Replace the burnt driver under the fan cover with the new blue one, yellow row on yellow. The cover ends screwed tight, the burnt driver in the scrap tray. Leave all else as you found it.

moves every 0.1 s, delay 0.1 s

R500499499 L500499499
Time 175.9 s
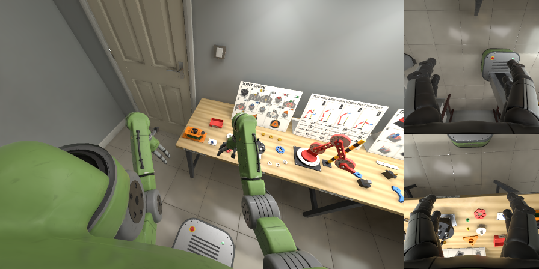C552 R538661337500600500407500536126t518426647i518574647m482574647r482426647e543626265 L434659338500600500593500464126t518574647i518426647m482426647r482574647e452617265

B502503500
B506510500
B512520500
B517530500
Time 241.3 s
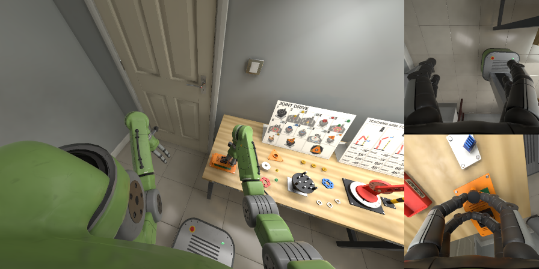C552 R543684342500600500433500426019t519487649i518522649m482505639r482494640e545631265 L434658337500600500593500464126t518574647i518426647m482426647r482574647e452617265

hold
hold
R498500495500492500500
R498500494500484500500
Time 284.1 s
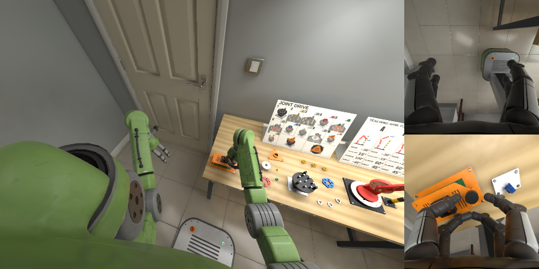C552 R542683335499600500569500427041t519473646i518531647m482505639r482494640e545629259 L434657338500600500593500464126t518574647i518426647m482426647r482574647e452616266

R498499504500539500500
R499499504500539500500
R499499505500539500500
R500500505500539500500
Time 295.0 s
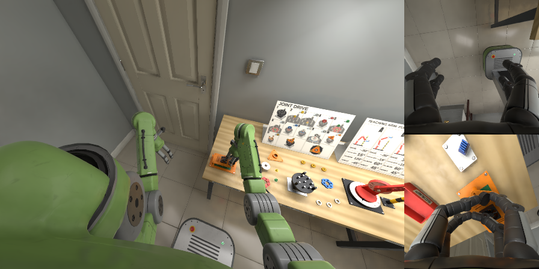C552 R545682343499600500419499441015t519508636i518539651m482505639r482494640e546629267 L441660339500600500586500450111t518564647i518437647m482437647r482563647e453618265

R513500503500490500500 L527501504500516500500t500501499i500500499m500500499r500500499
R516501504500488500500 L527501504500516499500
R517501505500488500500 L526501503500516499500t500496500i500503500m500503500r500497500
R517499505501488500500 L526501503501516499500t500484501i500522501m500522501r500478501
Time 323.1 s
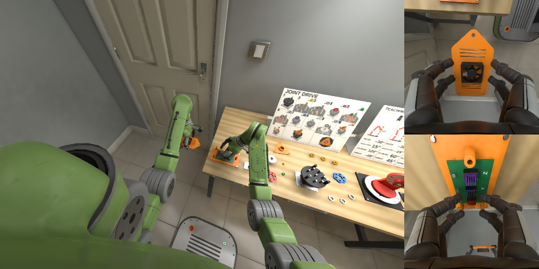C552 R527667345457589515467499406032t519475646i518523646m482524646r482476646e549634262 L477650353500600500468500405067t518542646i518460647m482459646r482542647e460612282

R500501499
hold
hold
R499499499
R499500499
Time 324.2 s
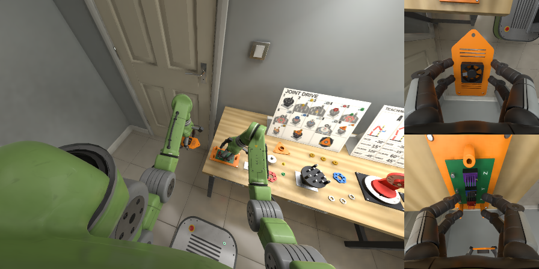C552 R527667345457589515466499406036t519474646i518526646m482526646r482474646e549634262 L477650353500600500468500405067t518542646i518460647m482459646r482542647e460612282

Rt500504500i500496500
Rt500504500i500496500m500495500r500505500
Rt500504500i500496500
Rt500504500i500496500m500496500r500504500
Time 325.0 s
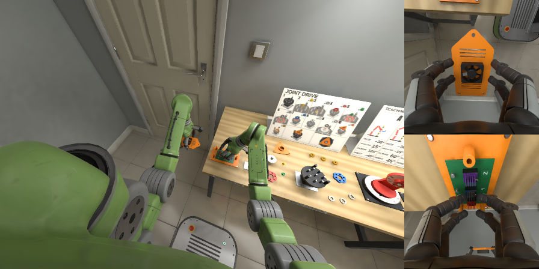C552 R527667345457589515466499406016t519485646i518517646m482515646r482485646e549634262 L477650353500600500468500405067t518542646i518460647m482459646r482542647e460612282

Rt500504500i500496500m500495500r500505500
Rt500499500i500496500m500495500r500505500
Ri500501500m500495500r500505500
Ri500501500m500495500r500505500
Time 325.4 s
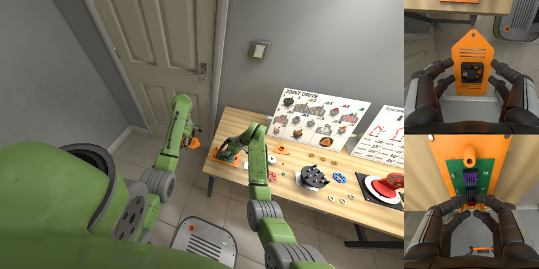C552 R527667345457589515466499406012t519486647i518514647m482510647r482491647e549634262 L477650353500600500468500405067t518542646i518460647m482459646r482542647e460612282

Rt500501500i500499500m500497500r500502500
Rt500513495i500482493m500484492r500516492
Rt500524488i500466481m500469479r500531479
Rt500531481i500457470m500461468r500540468
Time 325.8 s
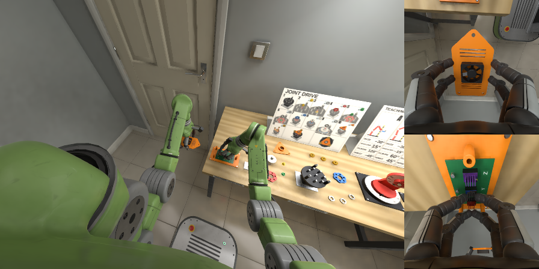C552 R527667345457589515466499406009t519487646i518512646m482505646r482494646e549634262 L477650353500600500468500405067t518542646i518460647m482459646r482542647e460612282

Rm500462470r500539470
hold
hold
Rt500529483
hold
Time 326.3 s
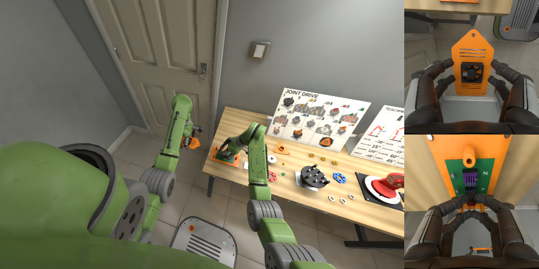C552 R527667345457589514467499406007t519488646i518512646m482504645r482495645e549634262 L477650353500600500468500405067t518542646i518460647m482459646r482542647e460612282

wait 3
R501498499
R501497499
hold
R501496499501500500500
hold
R501496499
R502495499
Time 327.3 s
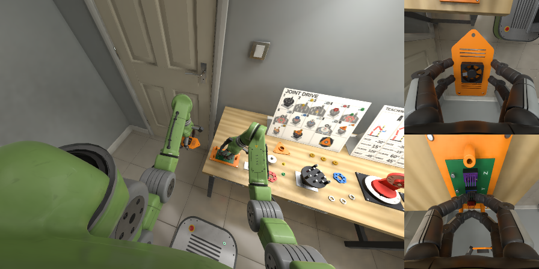C552 R527667345457589515467499406007t519489645i518512646m482504645r482495645e549634261 L477650353500600500468500405067t518542646i518460647m482459646r482542647e460611281

R502494499
R501494499
hold
hold
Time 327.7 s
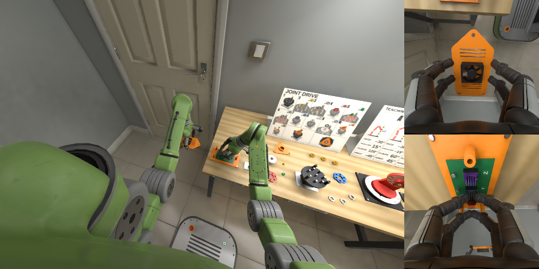C552 R527667345457589515467500406007t519489645i518512646m482504645r482495645e549634261 L477650353500600500468500405067t518542646i518460647m482459646r482542647e460611281

hold
R501497499
R501499498
hold
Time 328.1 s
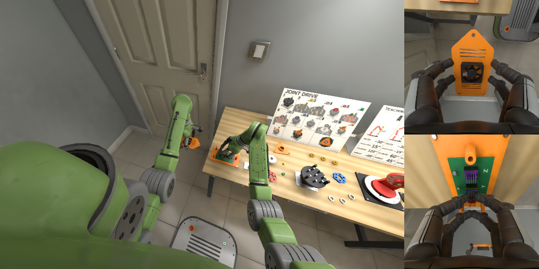C552 R527665345457589515467500406007t519489645i518512646m482504645r482495645e549634262 L477650353500600500468500405067t518542646i518460647m482459646r482542647e460612282

R500498498
R500497498
hold
R500498499
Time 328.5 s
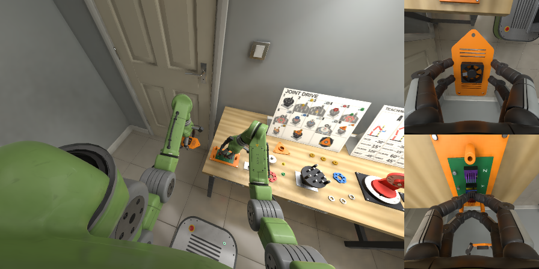C552 R527665345457589515466500406007t519489645i518512646m482504645r482495645e549634262 L477650353500600500468500405067t518542646i518460647m482459646r482542647e460612282

R499498499
R499497499
R500497498
R500497499t500528483i500457469
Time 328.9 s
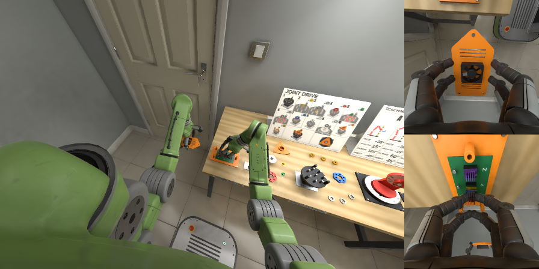C552 R527664345457589515466500406007t519489645i518512646m482504645r482495645e549633262 L477650353500600500468500405067t518542646i518460647m482459646r482542647e460612282

R500497499
hold
hold
hold
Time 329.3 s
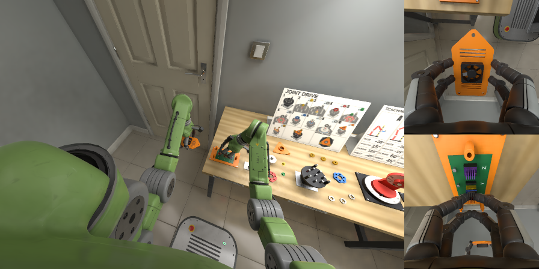C552 R527663345457589515467500406007t519489645i518512646m482504645r482495645e549633263 L477650353500600500468500405067t518542646i518460647m482459646r482542647e460612282

R504496502500503499500
R507492504499506498500
R508490506499508498500
R508490506499508498500
R508490506499507498500
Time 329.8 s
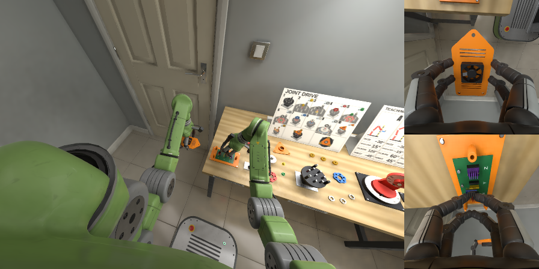C552 R529661347460590517460499408007t519489645i518512646m482504645r482495645e549632264 L477650353500600500468500405067t518542646i518460647m482459646r482542647e460612282

R509491506499507498500
R514495508500511498500
R518498510500514499500
R520500510500515500500
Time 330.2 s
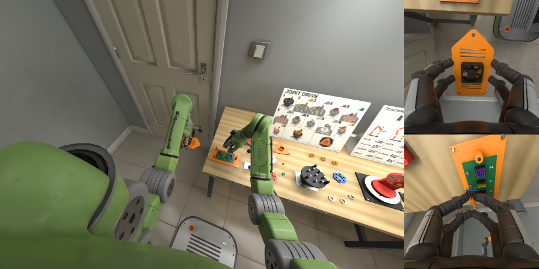C552 R534658350465591521448500414007t519489645i518512646m482504645r482495645e550631266 L477650353500600500468500405067t518542646i518460647m482459646r482542647e460612282

R520500510500515500500
R521500510499515500500
R521500511499515499500
R521500511500515499500
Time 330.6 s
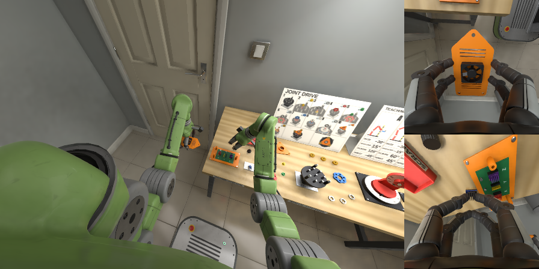C552 R543658355470592527430499428007t519489645i518512646m482504645r482495645e552630267 L477650353500600500468500405067t518542646i518460647m482459646r482542647e460612282

R522500510500515499500
R522499511500515499500
R521499512500515500500
R521500511500515500500
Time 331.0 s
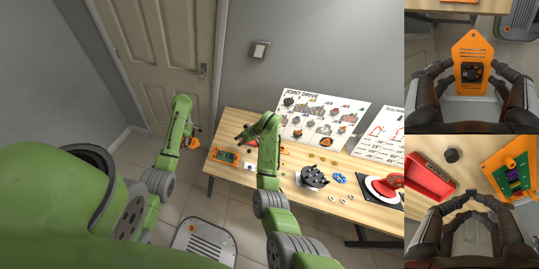C552 R552658361478592532416499446007t519489645i518512646m482504645r482495645e554629269 L477650353500600500468500405067t518542646i518460647m482459646r482542647e460612282

R521500510500515499500
R520500510500515499500
R520500510500515499500
R521499511500515499500
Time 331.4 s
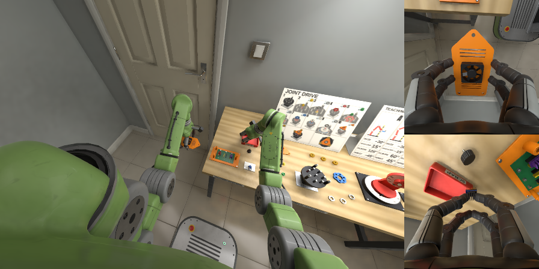C552 R562659366486592536406499466007t519489645i518512646m482504645r482495645e556627272 L477650353500600500468500405067t518542646i518460647m482459646r482542647e460612282

R520499511500514499500
R515504509500509500500
R510510506t499527484i501457468
R507510504
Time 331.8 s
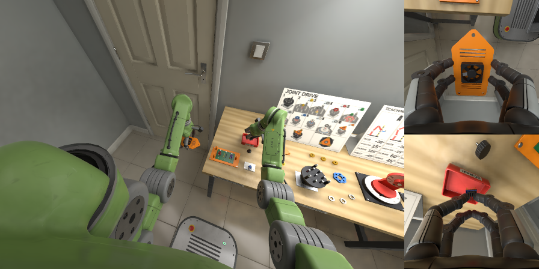C552 R570660371493593537401499484007t519489645i518512646m482504645r482495645e558624275 L477650353500600500468500405067t518542646i518460647m482459646r482542647e460612282

R506509503
R504505502
hold
hold
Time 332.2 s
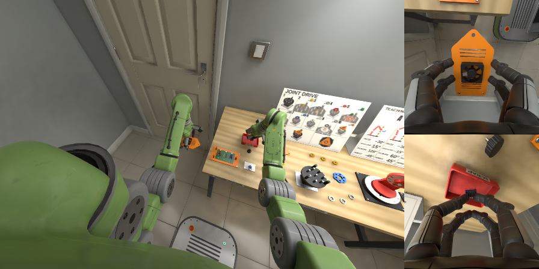C552 R573664373493593537401499484007t518489645i518512646m482504645r482495645e559624276 L477650353500600500468500405067t518542646i518460647m482459646r482542647e460612281

hold
R500503499
R500507499
R500508499
R501508499
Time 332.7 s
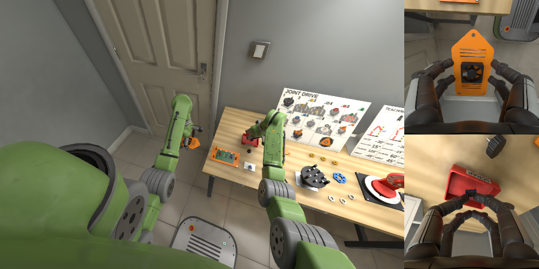C552 R573665373493593537401499484007t518489645i518512646m482504645r482495645e559624276 L477650353500600500468500405067t518542646i518460647m482459646r482542647e460612282

R500508499
R500507499
hold
R500500499
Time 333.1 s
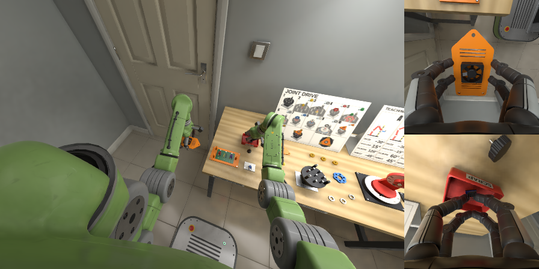C552 R573669373493593537401499484007t518489645i518512646m482504645r482495645e559625275 L477650353500600500468500405067t518542646i518460647m482459646r482542647e460612282

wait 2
Rt500515493i500475487m500479488r500522488
Rt500499500i500499500m500499500r500501500
Ri500501500m500501500r500499500
Rt500499500i500502500m500501500r500499500
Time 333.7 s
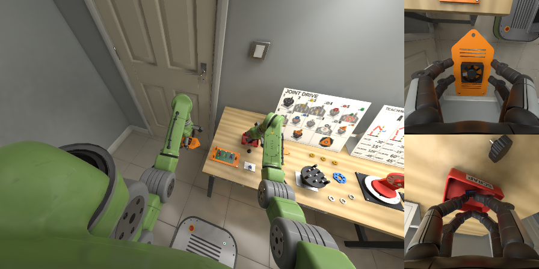C552 R573669373493593537401499484009t518487646i518512646m482506646r482495646e559625275 L477650353500600500468500405067t518542646i518460647m482459646r482542647e460612282

Rt500499499i500502499m500501499r500499499
Rt500498499i500502499m500502499r500498499
Rt500491500i500508500m500512500r500488500
Rt500491501m500514501r500486501
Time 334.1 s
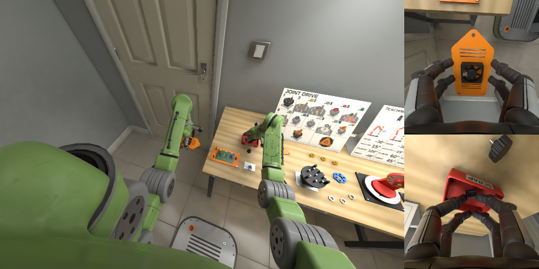C552 R573669373493593537401499484014t518485645i518515646m482508645r482492645e559625275 L477650353500600500468500405067t518542646i518460647m482459646r482542647e460612282

Rt501494501
Rt501499501m500506501r500494501
hold
hold
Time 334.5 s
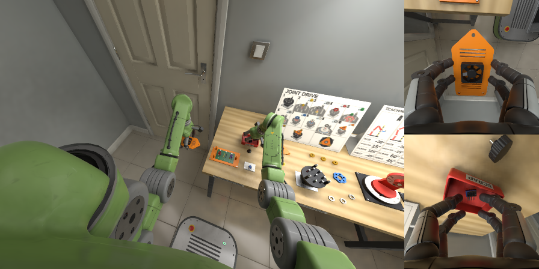C552 R573669373493593537401499484029t519477647i518522647m482521646r482479647e559625275 L477650353500600500468500405067t518542646i518460647m482459646r482542647e460612282

Rm500501500r500499500
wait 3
R500496499
R500491499
R500486498
R500483497
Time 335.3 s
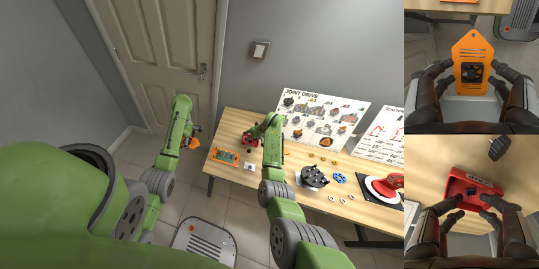C552 R573668373493593537401499484029t519478647i518523647m482522646r482478647e559625275 L477650353500600500468500405067t518542646i518460647m482459646r482542647e460612281

R501481497
R500480497
R500484498
hold
